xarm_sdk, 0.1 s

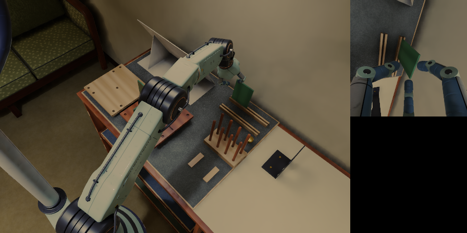R 767 129 1038, 45 -8 -89, 85 -25 46, 39, tips 0 -27 147, 23 13 146, -24 14 146. Base. Camera 62 -248 1876, 38 40 -83, 73 -69 0
arm.set_servo_cartesian([767.4, 128.7, 1037.7, 152.8, -2.2, 75.1])
arm.set_gripper_position(231)
arm.move_thumb(0.0, -27.4, 146.8)
arm.move_index(23.3, 13.3, 146.3)
arm.move_middle(-23.9, 13.9, 146.5)
base.move(0.0, 0.0, 0.0)

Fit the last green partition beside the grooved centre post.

arm.set_servo_cartesian([805.0, 101.4, 1021.0, 149.2, -0.4, 85.7])
arm.set_gripper_position(232)
arm.move_index(24.0, 13.2, 147.1)
arm.move_middle(-23.7, 13.8, 147.2)
base.move(-0.1, 0.0, 0.0)
